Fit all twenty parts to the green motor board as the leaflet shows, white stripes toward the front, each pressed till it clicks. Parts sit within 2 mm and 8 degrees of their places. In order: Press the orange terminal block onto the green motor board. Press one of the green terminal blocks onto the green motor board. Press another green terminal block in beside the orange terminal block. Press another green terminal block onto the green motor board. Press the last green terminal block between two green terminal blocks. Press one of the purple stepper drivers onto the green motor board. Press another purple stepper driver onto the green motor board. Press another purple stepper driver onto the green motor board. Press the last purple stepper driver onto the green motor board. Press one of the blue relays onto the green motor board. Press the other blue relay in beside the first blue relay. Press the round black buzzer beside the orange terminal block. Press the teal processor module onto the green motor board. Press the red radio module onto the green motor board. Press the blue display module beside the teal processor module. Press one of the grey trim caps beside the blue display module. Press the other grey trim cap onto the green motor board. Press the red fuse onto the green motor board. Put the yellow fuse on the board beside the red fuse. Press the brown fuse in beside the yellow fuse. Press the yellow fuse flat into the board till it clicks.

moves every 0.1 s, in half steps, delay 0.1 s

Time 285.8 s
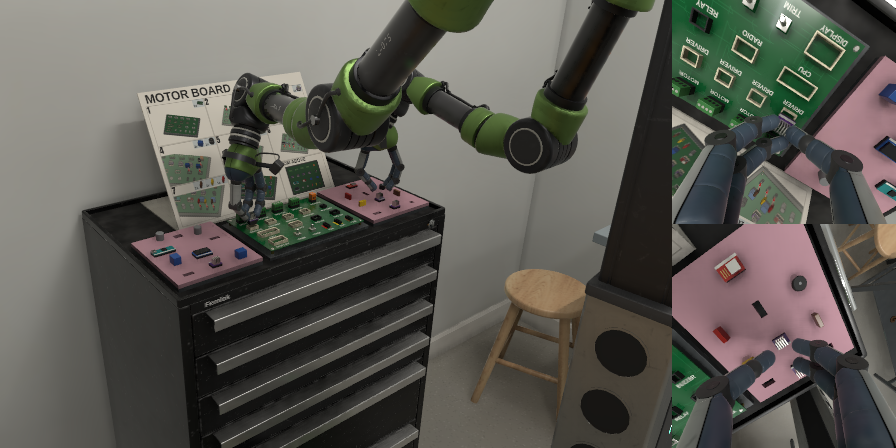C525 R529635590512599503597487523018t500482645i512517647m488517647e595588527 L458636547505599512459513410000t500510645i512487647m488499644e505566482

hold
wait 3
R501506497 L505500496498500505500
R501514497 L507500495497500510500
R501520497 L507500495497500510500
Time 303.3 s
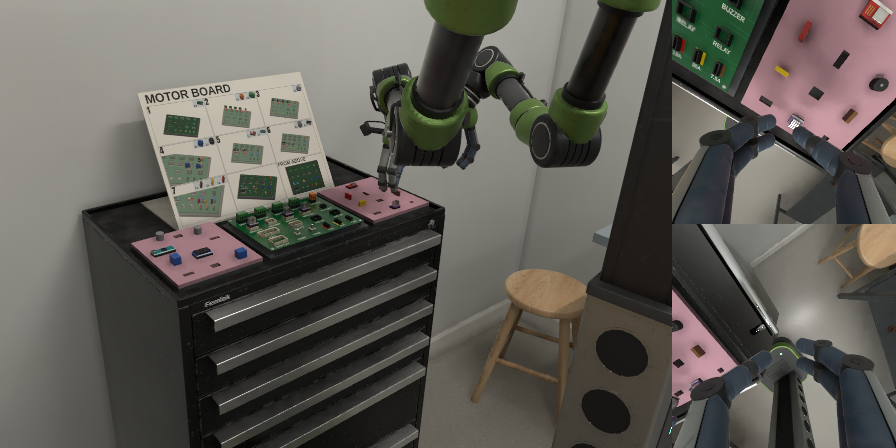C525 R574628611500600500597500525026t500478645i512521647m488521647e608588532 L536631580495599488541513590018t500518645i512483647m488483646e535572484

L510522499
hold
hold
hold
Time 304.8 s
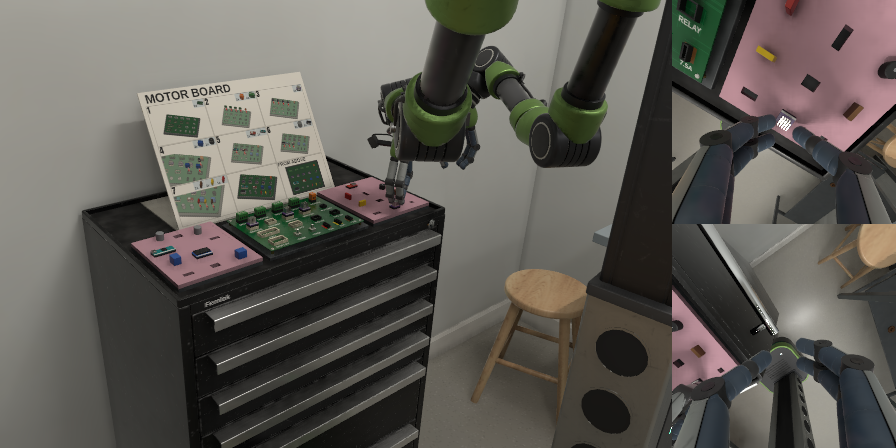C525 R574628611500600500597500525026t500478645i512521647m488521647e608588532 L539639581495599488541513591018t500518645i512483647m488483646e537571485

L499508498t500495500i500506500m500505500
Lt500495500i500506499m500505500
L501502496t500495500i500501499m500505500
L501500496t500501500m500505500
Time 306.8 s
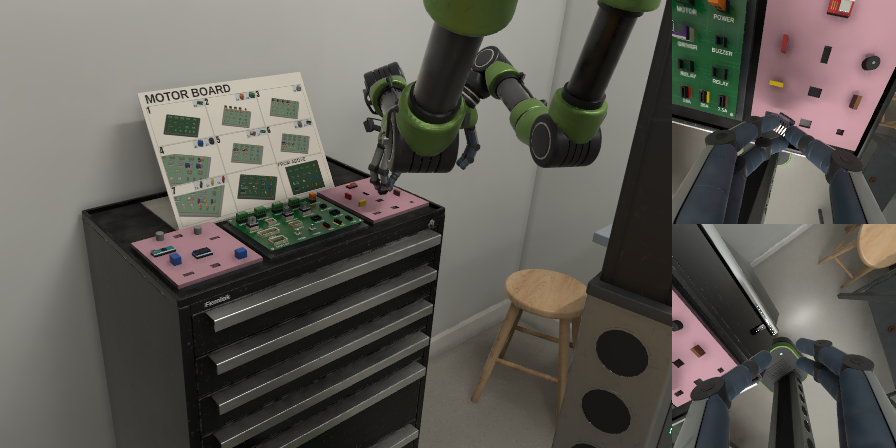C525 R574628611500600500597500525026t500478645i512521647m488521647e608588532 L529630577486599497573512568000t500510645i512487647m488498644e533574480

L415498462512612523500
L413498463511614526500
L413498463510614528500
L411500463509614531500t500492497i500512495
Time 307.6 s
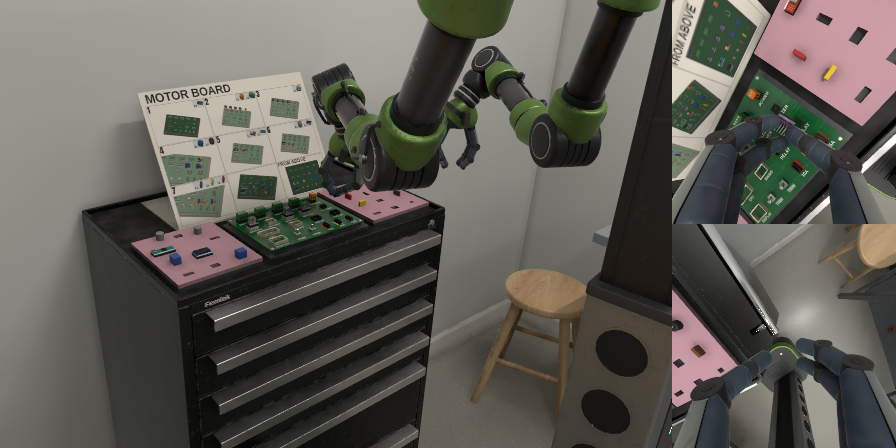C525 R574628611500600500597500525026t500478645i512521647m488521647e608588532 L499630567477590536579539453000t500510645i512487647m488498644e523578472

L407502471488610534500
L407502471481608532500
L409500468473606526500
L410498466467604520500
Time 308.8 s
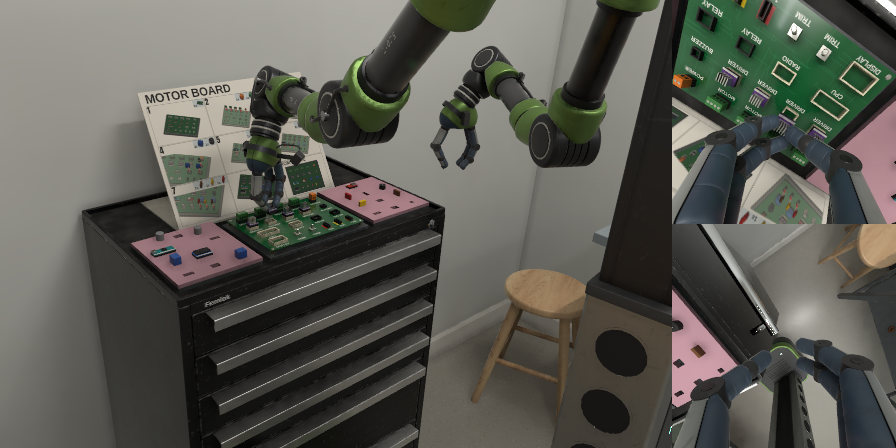C525 R574628612500600500597500525026t500478645i512521647m488521647e608588532 L467634554505599513461514409000t500510645i512487647m488498644e509565485

hold
hold
hold
hold
hold
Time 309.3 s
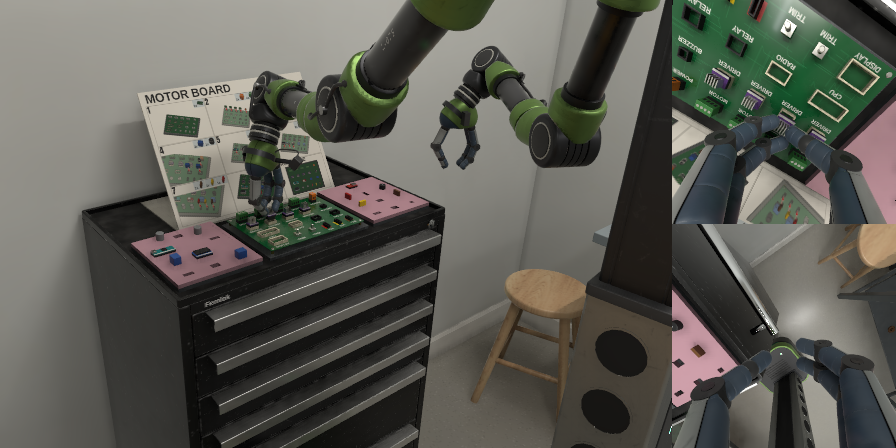C525 R574628611500600500597500525026t500478645i512521647m488521647e608588532 L467636554505599511460512409000t500510645i512487647m488498644e509564486

hold
L503498497501500504500
L503498497501500508500
hold
L502500495
L501502496
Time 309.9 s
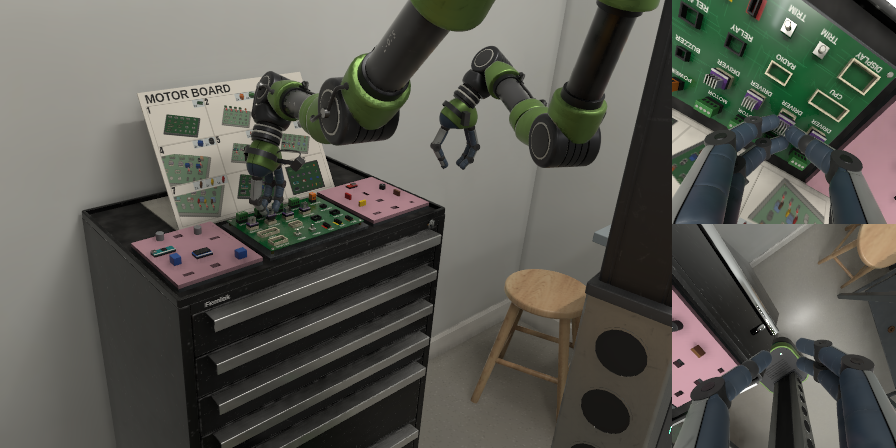C525 R574628611500600500597500525026t500478645i512521647m488521647e608588532 L467636554502599511459511409000t500510645i512487647m488498644e510565486

L501506496
L499506496
L499508498
hold
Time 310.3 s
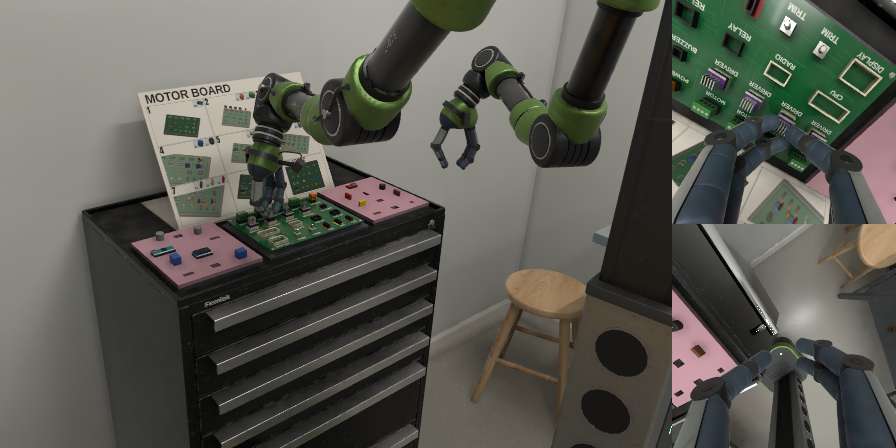C525 R574628611500600500597500525026t500478645i512521647m488521647e608588532 L467637554502599511459511409000t500510645i512487647m488498644e510565486

L501502497
hold
hold
L501502496
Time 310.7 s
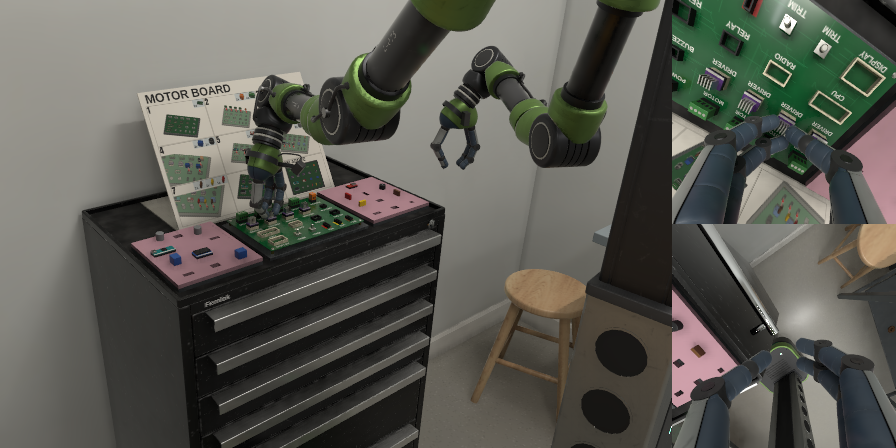C525 R574628611500600500597500525026t500478645i512521647m488521647e608588532 L467638554502599511459511409000t500510645i512487647m488498644e510564486

L501506496
L501508496
L501508496
hold
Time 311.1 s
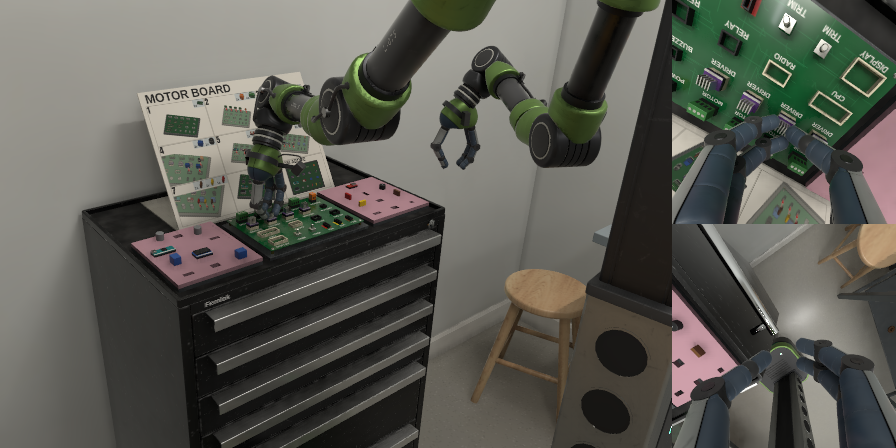C525 R574628611500600500597500525026t500478645i512521647m488521647e608588532 L467638554502599512459511409000t500510645i512487646m488498644e510564486

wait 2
L501502497t500497499i500507498
R499498496 L501498497t500500501i500501500
R490498489 L501488497t500502500i500498500m500498500
R475498477500498500500 L501478496503498501500t500503500i500497500m500497500
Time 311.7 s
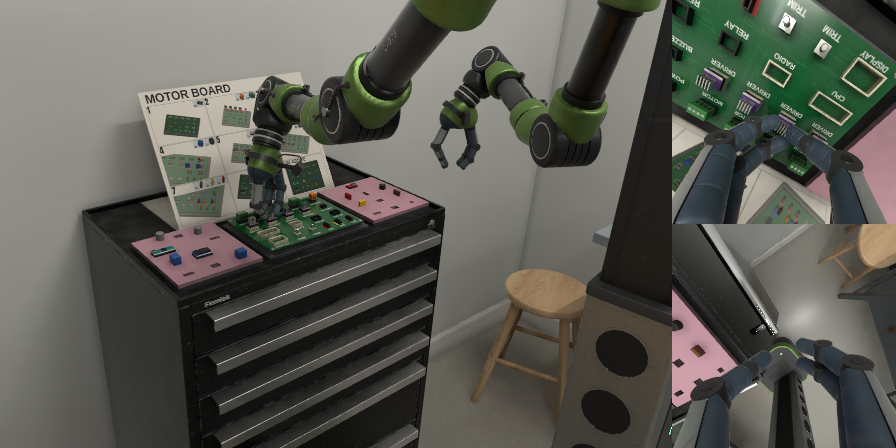C525 R574628611500600500597500525026t500478645i512521647m488521647e608588532 L467638554502599512459511409001t500510645i512487647m488498644e510564486

R451498458500494500500 L497464492508492506500t500503500i500496500m500495501
R429498436500492500500 L491454486516482509500t500499499i500500499m500499500
R402498413500490500500 L479458471524462515500t500506500i500494500m500489501
R381500395500486500500 L467466461533442516500i500497500m500488502
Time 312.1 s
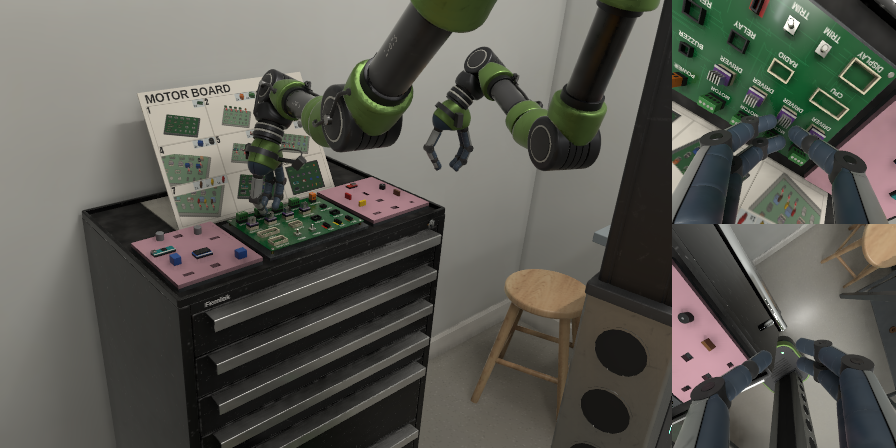C525 R566628605501600500596499528026t500478645i512521647m488521647e606589527 L466633553498599516464515408006t500513645i512484646m488495644e511570481

R367500385500486500500 L455480450542420511500t500506500m500488502
R361500379500484500500 L448490442547406507500t500503500
R359500380500484500500 L446496436548396498500m500496501
R358500378501484502500 L447498434545392491500
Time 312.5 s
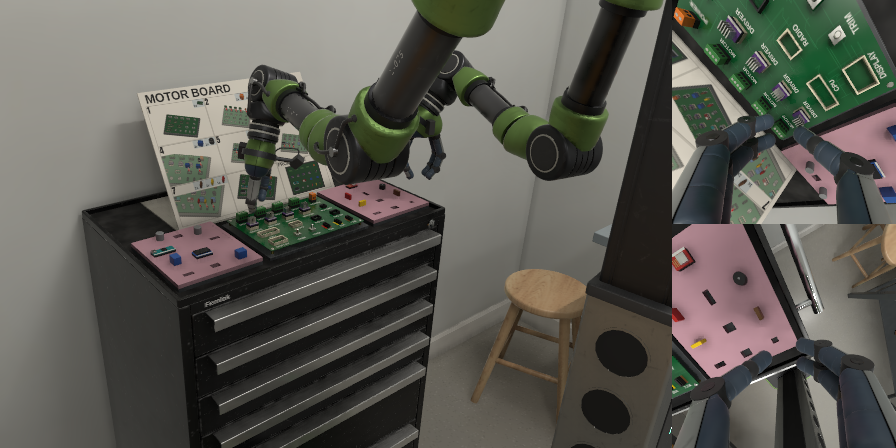C525 R548628590501600500594499534026t500478645i512521647m488521647e605590522 L460630548483593531496531405020t500519645i512481646m488483646e512576471

R360500377501484502500 L447496434542390481500
R360500377501484502500 L449496433537390472500
R358500378500484500500 L451496432532390465500
R358502378498484501500 L451496432526390459500
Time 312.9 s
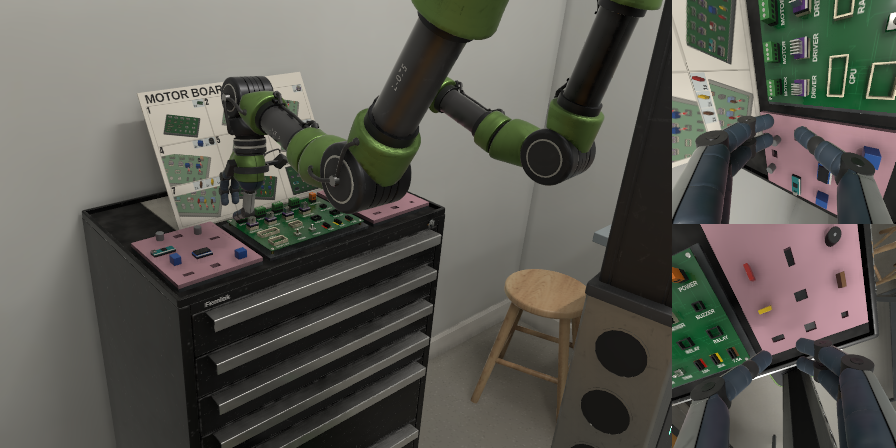C525 R525628572502600501591498542026t500478645i512521647m488521647e601590519 L451629538469587539550550429022t500520645i512481646m488481646e512581460

R358502378498484501500 L449494433520390453500
R358500378499484503500 L449494433512390449500
R358500378501486502500 L449494433507392447500
R358500378501486502500 L449494433502390446500
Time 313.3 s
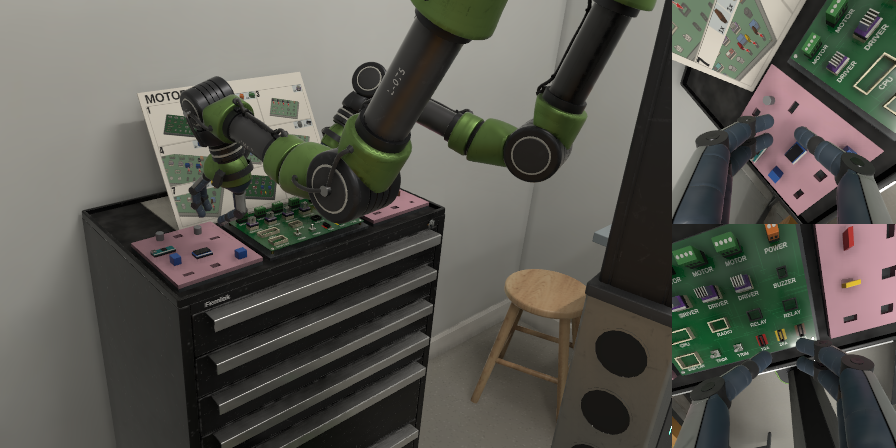C525 R503629553502600501587497550026t500478645i512521647m488521647e591588519 L443629528469590530590538479022t500520645i512481646m488481646e507582455

R358500378500484500500 L449494433497390450500
R359498380500484500500 L447494434494390451500
R362500383501484502500 L448494436491390456500
R371502390501486502500 L449494437491392461500
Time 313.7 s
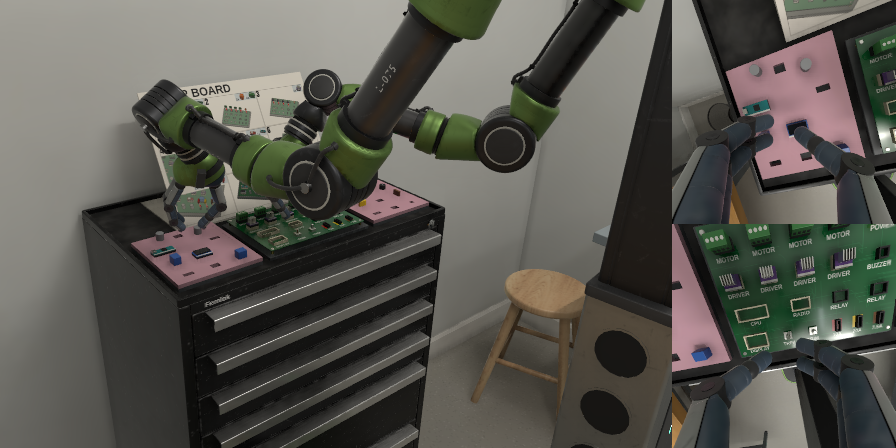C525 R480629535503600501582497557026t500478645i512521647m488521647e575583518 L434629517482597514593512535022t500520645i512481646m488481646e499579453

R391510406499488503500 L455496444489402470500
R416516428499490503500 L462496452490414476500
R448524454 L472496463493434486500
R473528478 L481496475495452491500
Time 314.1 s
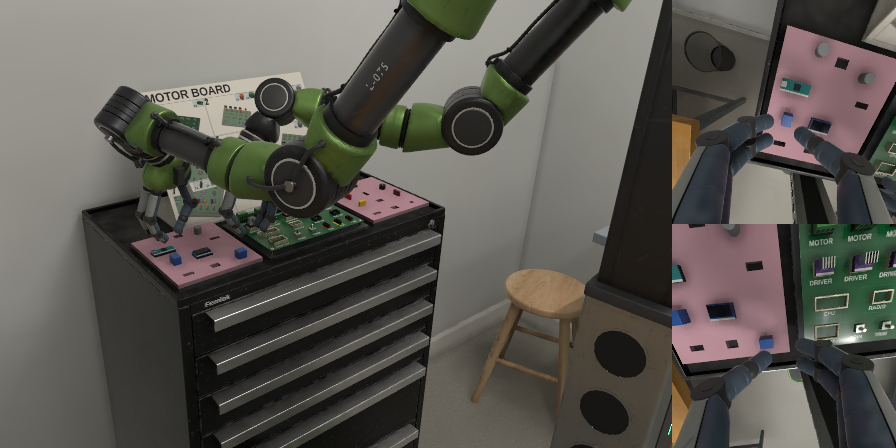C525 R460632518503600502578497563026t500478645i512521647m488521647e557573515 L426628507498600502557500582022t500520645i512481646m488481646e493577450

R493524492
R499512498
L501498497
R502500499500500500500
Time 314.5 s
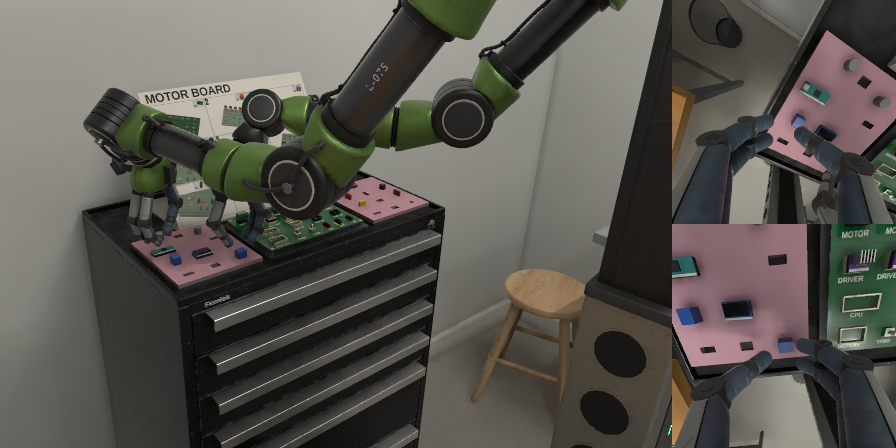C525 R457635516502600502577497564026t500478645i512521647m488521647e556572514 L424628505500600500544500590022t500520645i512481646m488481646e493577449

hold
hold
hold
hold
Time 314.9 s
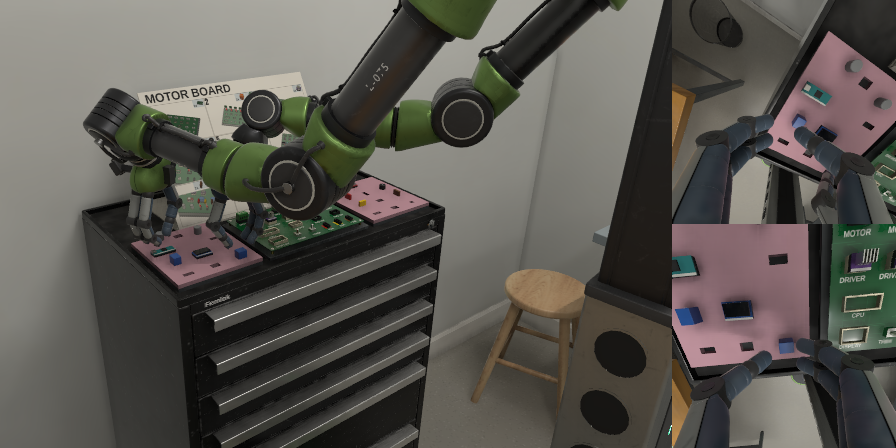C525 R457635516502600502577497564026t500478645i512521647m488521647e555572514 L424628504500600500544500590022t500520645i512481646m488481646e493577449

R505498502 L505496502
R508498504 L508496504
R508498504
hold
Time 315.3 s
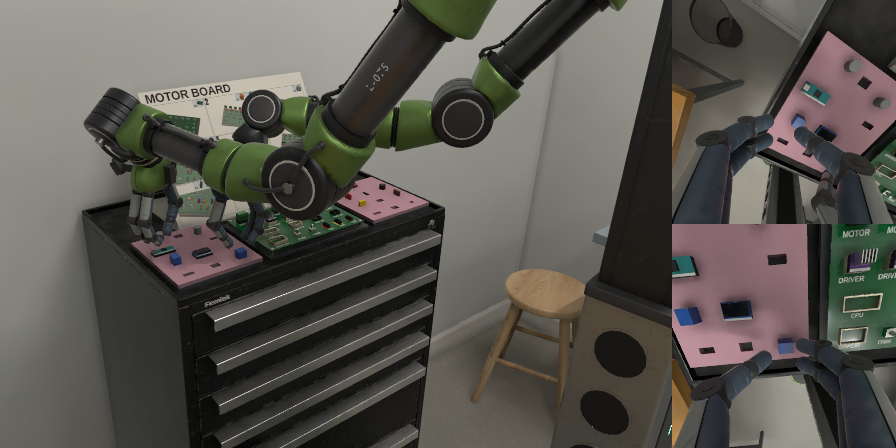C525 R458635516503600502577497564026t500478645i512521647m488521647e556572515 L424628505500600500544500590022t500520645i512481646m488481646e493577449

hold
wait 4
R504506501500502500500
R504514501500504500500
R504520499
